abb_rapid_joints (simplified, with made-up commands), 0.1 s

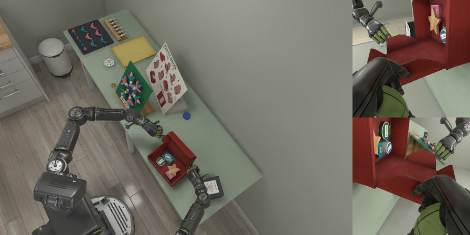R joints 99 39 -111 64 -13 42 34, 680 -155 1025, 78 32 -53, -38 93 0, 67, tips 15 -12 123, 16 95 126, 6 44 75, -10 40 66, -21 39 59. L joints 84 52 -83 87 115 -31 -102, 642 175 1026, 84 -15 -53, 17 98 0, 66, tips 15 12 123, 16 -95 126, 6 -43 74, -10 -40 66, -21 -39 60. Torso joints 397. Base. Camera 224 -346 2444, 34 34 -88, 82 -57 10
T_ROB_R: MoveAbsJ [99.2,38.9,-110.6,63.9,-13.2,41.9,33.9], v10, fine, tool0;
T_ROB_R: g_MoveTo 66.5;
T_ROB_R: Set_thumb [15.0,-12.3,123.0];
T_ROB_R: Set_index [15.5,95.0,125.8];
T_ROB_R: Set_middle [6.1,43.6,74.6];
T_ROB_R: Set_ring [-9.8,40.2,66.2];
T_ROB_R: Set_little [-21.4,39.3,59.4];
T_ROB_L: MoveAbsJ [83.8,51.9,-82.9,87.3,115.4,-31.2,-102.4], v10, fine, tool0;
T_ROB_L: g_MoveTo 66.4;
T_ROB_L: Set_thumb [15.0,12.0,123.0];
T_ROB_L: Set_index [15.5,-95.4,126.0];
T_ROB_L: Set_middle [5.9,-43.3,74.4];
T_ROB_L: Set_ring [-10.0,-40.0,66.2];
T_ROB_L: Set_little [-21.3,-39.0,59.7];
Set_torso [396.7];
Set_base [0.0,0.0,0.0];

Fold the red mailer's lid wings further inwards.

T_ROB_R: MoveAbsJ [99.3,39.1,-110.6,64.3,-13.3,41.6,34.0], v20, fine, tool0;
T_ROB_R: g_MoveTo 67.5;
T_ROB_R: Set_thumb [14.9,-12.4,123.3];
T_ROB_R: Set_index [15.4,97.2,125.8];
T_ROB_R: Set_middle [5.9,43.1,74.9];
T_ROB_R: Set_ring [-9.8,40.4,65.7];
T_ROB_R: Set_little [-21.3,39.3,59.5];
T_ROB_L: MoveAbsJ [83.9,51.9,-83.0,87.4,115.3,-31.1,-102.2], v10, fine, tool0;
T_ROB_L: g_MoveTo 67.7;
T_ROB_L: Set_thumb [14.9,12.1,123.3];
T_ROB_L: Set_index [15.5,-97.1,125.7];
T_ROB_L: Set_middle [5.9,-44.0,74.4];
T_ROB_L: Set_ring [-10.0,-40.0,65.7];
T_ROB_L: Set_little [-20.9,-39.1,59.1];
